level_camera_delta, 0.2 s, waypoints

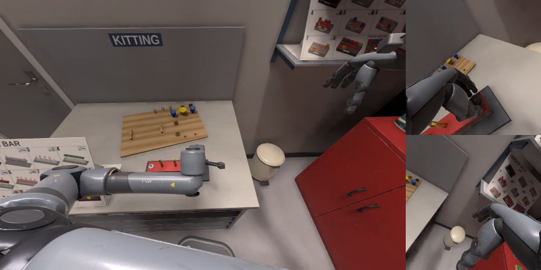R 372 233 336, 0 100 0, 18 0 98, 96, tips 17 -13 122, 29 106 123, 6 107 125, -18 107 121. L -12 572 322, 2 100 -1, 2 -1 -100, 31, tips 17 -24 124, 26 -71 124, 6 -71 125, -13 -40 67. Base. Head 10 50. Camera 1499, 0 77 64, 100 0 0

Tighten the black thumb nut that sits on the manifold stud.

R501501500 L500499501501456501492t500497500i500503501m500506499r500500500 B500500500
